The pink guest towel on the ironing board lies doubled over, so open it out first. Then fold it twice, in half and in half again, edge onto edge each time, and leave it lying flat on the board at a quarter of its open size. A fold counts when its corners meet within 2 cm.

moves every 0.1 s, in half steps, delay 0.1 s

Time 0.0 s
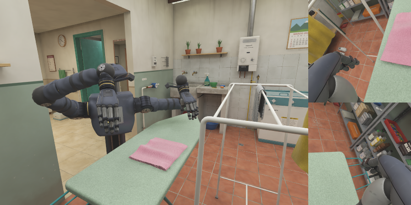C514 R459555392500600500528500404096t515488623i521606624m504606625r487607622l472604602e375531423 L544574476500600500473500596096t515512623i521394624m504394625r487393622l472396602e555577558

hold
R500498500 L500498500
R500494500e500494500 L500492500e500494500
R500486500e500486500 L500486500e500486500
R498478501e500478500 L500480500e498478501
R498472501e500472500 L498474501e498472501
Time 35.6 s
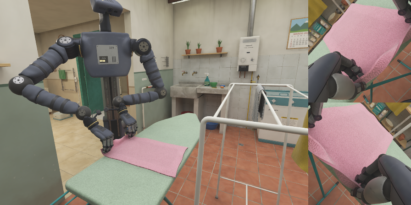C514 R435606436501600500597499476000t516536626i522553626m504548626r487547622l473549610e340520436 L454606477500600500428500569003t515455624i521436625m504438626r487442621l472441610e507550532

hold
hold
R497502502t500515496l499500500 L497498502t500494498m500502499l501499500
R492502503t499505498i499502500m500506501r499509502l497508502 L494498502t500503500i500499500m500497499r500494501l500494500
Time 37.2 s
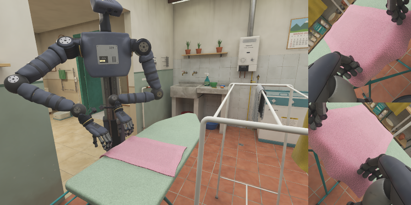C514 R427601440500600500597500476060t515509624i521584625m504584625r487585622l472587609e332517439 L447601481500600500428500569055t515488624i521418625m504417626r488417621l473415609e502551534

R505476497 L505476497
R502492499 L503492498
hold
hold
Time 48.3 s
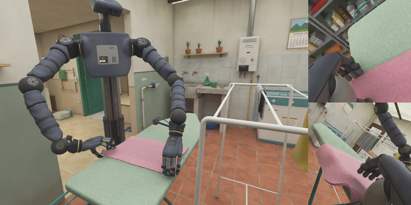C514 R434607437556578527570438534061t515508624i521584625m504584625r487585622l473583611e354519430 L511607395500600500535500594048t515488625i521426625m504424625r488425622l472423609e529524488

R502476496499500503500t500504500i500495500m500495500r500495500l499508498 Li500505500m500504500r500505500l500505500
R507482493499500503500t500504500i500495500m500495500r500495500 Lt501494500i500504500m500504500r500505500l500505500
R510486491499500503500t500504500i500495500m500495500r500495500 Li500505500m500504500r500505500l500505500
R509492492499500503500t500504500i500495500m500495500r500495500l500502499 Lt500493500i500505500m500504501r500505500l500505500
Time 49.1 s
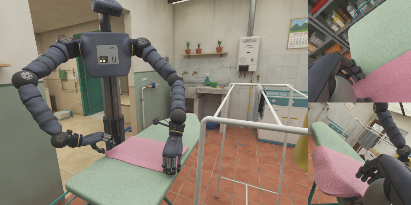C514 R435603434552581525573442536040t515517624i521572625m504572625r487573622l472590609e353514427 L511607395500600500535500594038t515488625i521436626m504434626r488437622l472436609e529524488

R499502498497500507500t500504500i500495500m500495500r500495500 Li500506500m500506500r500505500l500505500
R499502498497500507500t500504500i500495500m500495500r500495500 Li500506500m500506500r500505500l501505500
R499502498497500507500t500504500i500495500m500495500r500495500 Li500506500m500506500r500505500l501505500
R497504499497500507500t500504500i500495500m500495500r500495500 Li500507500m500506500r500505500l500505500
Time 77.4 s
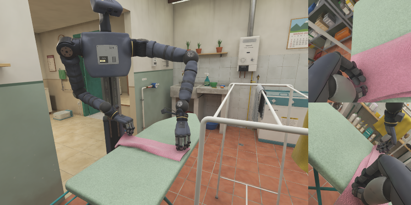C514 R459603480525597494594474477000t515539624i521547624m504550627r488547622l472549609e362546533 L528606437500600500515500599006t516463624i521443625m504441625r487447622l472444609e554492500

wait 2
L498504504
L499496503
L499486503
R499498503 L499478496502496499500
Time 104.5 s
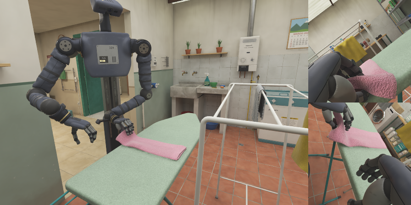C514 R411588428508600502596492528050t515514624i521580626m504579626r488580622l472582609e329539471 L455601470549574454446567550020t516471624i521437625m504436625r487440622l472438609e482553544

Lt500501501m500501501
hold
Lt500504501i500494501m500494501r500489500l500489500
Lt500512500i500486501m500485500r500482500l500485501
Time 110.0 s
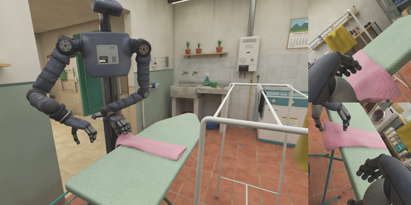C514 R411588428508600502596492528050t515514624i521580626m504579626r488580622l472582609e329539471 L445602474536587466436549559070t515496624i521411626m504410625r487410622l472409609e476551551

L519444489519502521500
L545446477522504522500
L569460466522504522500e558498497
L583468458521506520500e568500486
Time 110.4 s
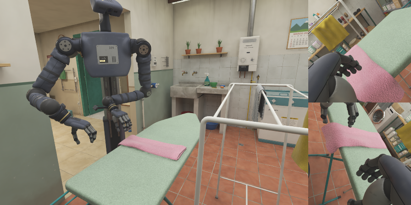C514 R411588428508600502596492528050t515514624i521580626m504579626r488580622l472582609e329539471 L450592472521596480431529567070t515496624i521411626m504410625r487410622l472409609e484550553

L591472456521506520500e570498482
L591480456517506518500e565496478
L588492452515504514500e561494473
L586506452508500509500e553494471
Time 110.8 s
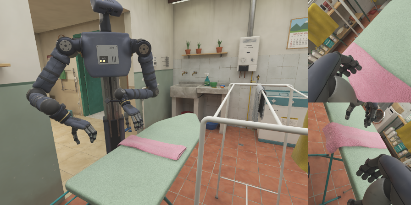C514 R411588428508600502596492528050t515514624i521580626m504579626r488580622l472582609e329539471 L469587463506600493432510572070t515496624i521411626m504410625r487410622l472409609e498550548

L583516451506496506500e546492471
L583522451505496504500e543492471
L585522450502496503500e540492470
L583524451502496503500e538492470
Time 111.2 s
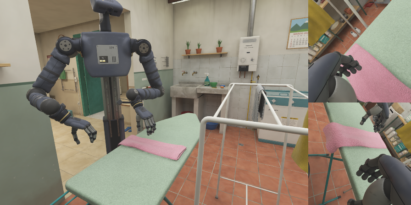C514 R411588428508600502596492528050t515514624i521580626m504579626r488580622l472582609e329539471 L486591452502600498430503571070t515496624i521411626m504410625r487410622l472409609e508548542

L581524452502496503500
L570528460
L555532470500498500500
L539536479
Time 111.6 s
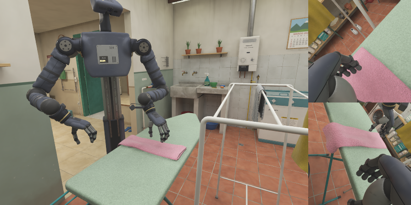C514 R411588428508600502596492528050t515514624i521580626m504579626r488580622l472582609e329539471 L502597443500600500428500570070t515496624i521411626m504410625r487410622l472409609e513546536

L526536485
L515532490500500500500
L507526496
L502520499
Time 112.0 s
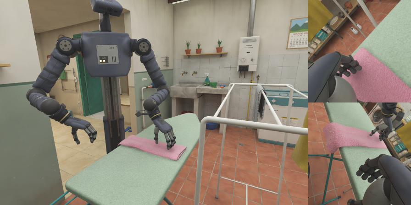C514 R411588428508600502596492528050t515514624i521580626m504579626r488580622l472582609e329539471 L507604440500600500428500570070t515496624i521411626m504410625r487410622l472409609e513547535

L498514501
hold
hold
hold
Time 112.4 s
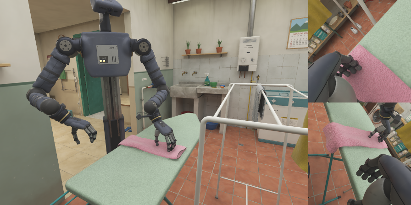C514 R411588428508600502596492528050t515514624i521580626m504579626r488580622l472582609e329539471 L507606440500600499428500570070t515496624i521411626m504410625r487410622l472409609e513547535

Li500500499m499501500
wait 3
L503504501
L508506497m500501500
L515506494
L522504490i501499501
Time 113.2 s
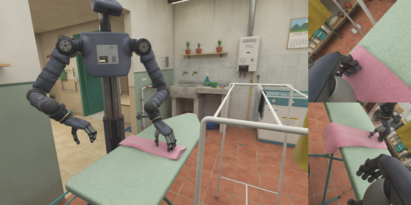C514 R411588428508600502596492528050t515514624i521580626m504579626r488580622l472582609e329539471 L508606439500600499428500570071t515498624i521411625m504412625r487410622l472409609e513547534

L528504488t500497501m500498501
L530504487t500495501m500496501
L525504488
L520504491t499494501i500497500m500495501
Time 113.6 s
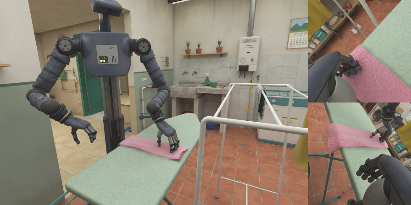C514 R411588428508600502596492528050t515514624i521580626m504579626r488580622l472582609e329539471 L512606437500600499428500570071t516499624i522413626m504414625r487410622l472409609e515546532

Lt499494500m500495500
Lt499496500i499500500m500501500r500507500l500506501
L506506498t500492500i499503500m500503500r500508500l500507501
Lt500486500i499507500m500505500l500506500
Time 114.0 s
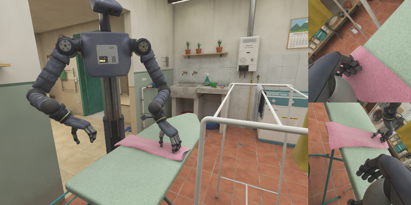C514 R411588428508600502596492528050t515514624i521580626m504579626r488580622l472582609e329539471 L514606436500600499428500570070t515498624i521412626m504413625r487413622l473413610e515546532

hold
Lt500490500m500504500r500503500l500501498
Lt500495500m500504500r500504500l500502499
Lt500497500m500504500r500505500l500504500
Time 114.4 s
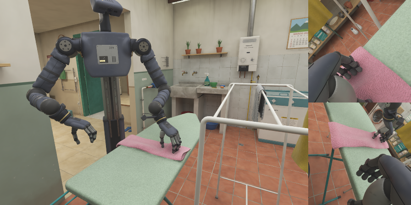C514 R411588428508600502596492528050t515514624i521580626m504579626r488580622l472582609e329539471 L514606436500600499428500570059t515490625i521416626m504416625r487419622l473418609e515546532

L504506502t500498500
Lt500499500
Lt500499500
Lt500499500r500501500l500501500
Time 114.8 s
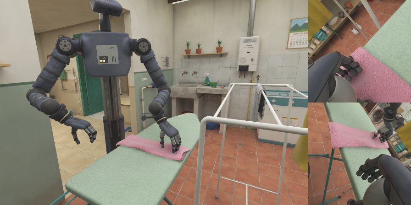C514 R411588428508600502596492528050t515514624i521580626m504579626r488580622l472582609e329539471 L514606436500600499428500570059t515492625i521417626m504418625r487423622l473421609e515546532

L502502503i500501500
L501496504t500499500
L496484505e508496502
L488466508m500502500r500501500l500501500e511494505
L477450513i500497500m500495500r500493500l500497500
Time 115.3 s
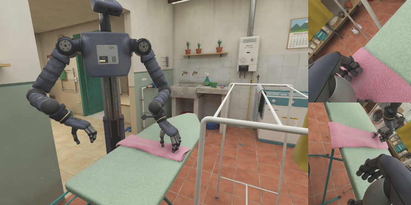C514 R411588428508600502596492528050t515514624i521580626m504579626r488580622l472582609e329539471 L514604436500600500428500570057t515491625i521418626m504420625r487424622l473422609e517545532

L460446522499500498500t500505500i500493500m500491500r500486500l500487499
L445454533498500497500
L428468544497502495500
L420480549496502493500l500498500
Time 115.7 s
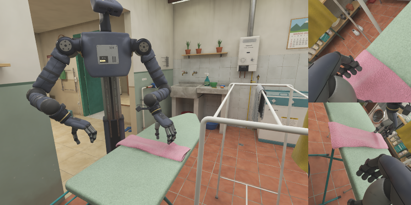C514 R411588428508600502596492528050t515514624i521580626m504579626r488580622l472582609e329539471 L504593442502600498428502570068t515495625i521412626m504412625r487411622l472410608e514546537

L417484552494500492500l500499500e463512535
L415486553493500493500e460510534
L414488551493502493500e457510534
L414492551492502491500e452508532
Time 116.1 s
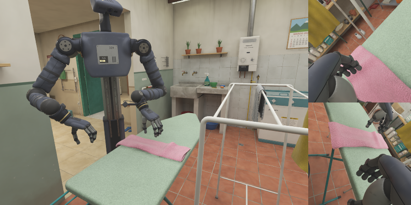C514 R411588428508600502596492528050t515514624i521580626m504579626r488580622l472582609e329539471 L487590453507600493429510570070t515496625i521411626m504411625r487410622l472408608e505548545

L416498547489500488500e448508530
L417506544488498486500e443506526
L417516542484498484500e441506523
L419520540483496482500e440506519
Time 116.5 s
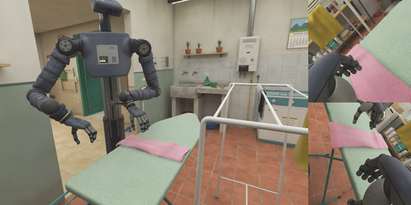C514 R411588428508600502596492528050t515514624i521580626m504579626r488580622l472582609e329539471 L469590462516598485430522568070t515496625i521411626m504411625r487410622l472408608e493550551

L420522539482496481500e440506511
L428526536482498481500
L444536528481500479500
L463540520482500481500
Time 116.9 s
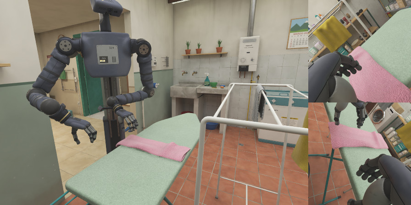C514 R411588428508600502596492528050t515514624i521580626m504579626r488580622l472582609e329539471 L454595470530591473434541563070t515496625i521411626m504411625r487410622l472408608e481551552

L479534512485500486500
L492522506492500491500
L498512504
hold
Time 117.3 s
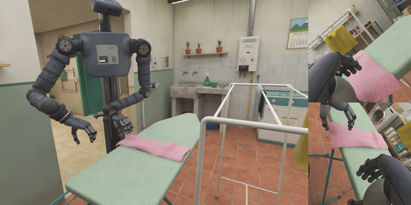C514 R411588428508600502596492528050t515514624i521580626m504579626r488580622l472582609e329539471 L450601472539585464438553558070t515496625i521411626m504411625r487410622l472408608e478551551

L500500500500500500500
hold
hold
L498512501494500494500
L496526505488500489500
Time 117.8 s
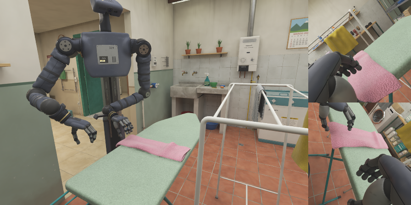C514 R411588428508600502596492528050t515514624i521580626m504579626r488580622l472582609e329539471 L450601472540584464438554558070t515496625i521411626m504411625r487410622l472408608e477551550

L493538507483500482500
L492544506479500480500
L500538500482500483500
L511524495488500489500
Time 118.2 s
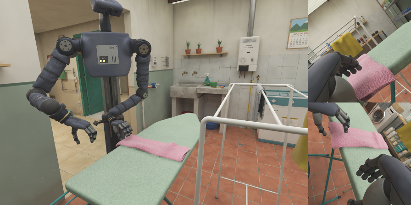C514 R411588428508600502596492528050t515514624i521580626m504579626r488580622l472582609e329539471 L449609473550573453446568550070t515496625i521411626m504411625r487410622l472408608e471552545

L523512487
L530504484
L532498483
L527494487
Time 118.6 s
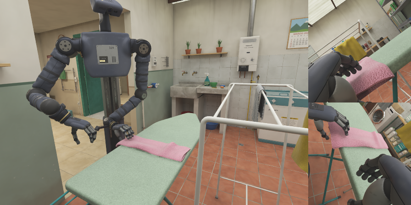C514 R411588428508600502596492528050t515514624i521580626m504579626r488580622l472582609e329539471 L454611470552570451449572547070t515496625i521411626m504411625r487410622l472408608e473553543

L516484492501500502500
L507476496504500502500
L503472498505500504500
L503472498506500506500
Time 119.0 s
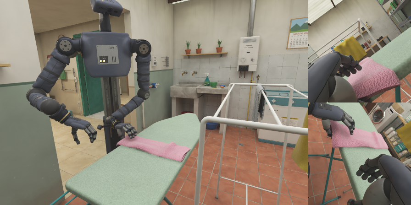C514 R411588428508600502596492528050t515514624i521580626m504579626r488580622l472582609e329539471 L457607468551571452448570548070t515496625i521411626m504411625r487410622l472408608e478553545

L505474497507500507500
L507476496507500507500
L507480496504500507500
L505486497503500505500
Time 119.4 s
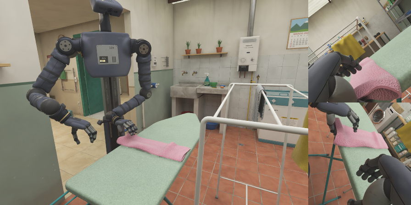C514 R411588428508600502596492528050t515514624i521580626m504579626r488580622l472582609e329539471 L458602467547576456444565552070t515496625i521411626m504411625r487410622l472408608e481552548

hold
L502498499501500502500
hold
hold
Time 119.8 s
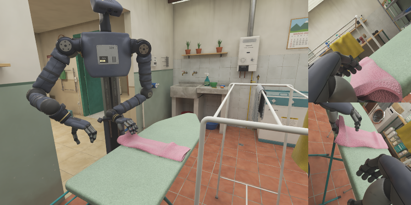C514 R411588428508600502596492528050t515514624i521580626m504579626r488580622l472582609e329539471 L458601467546578457443563553070t515496625i521411626m504411625r487410622l472408608e482552548

hold
hold
hold
hold
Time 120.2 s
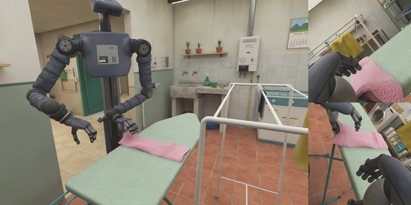C514 R411588428508600502596492528050t515514624i521580626m504579626r488580622l472582609e329539471 L458601467546578457443563553070t515496625i521411626m504411625r487410622l472408608e482552548

hold
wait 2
L501498502t500499500i500499500m500502500r500501500l500502501
Lt500496500i500502500m500505500r500504500l500505501
L499498503
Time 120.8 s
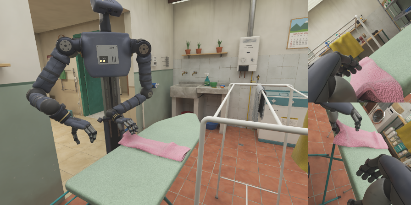C514 R411588428508600502596492528050t515514624i521580626m504579626r488580622l472582609e329539471 L458601467546578457443563553069t515496625i521411626m504412625r487410622l472409609e482552548

L499500503t500496500m500505500r500504500l500505500
L501498502t500496500i500503500m500505500r500505500l500504500
L503498501499500498500t500496500m500505500r500505500l500504500
L503498501t500496500m500505500r500505500l500504500
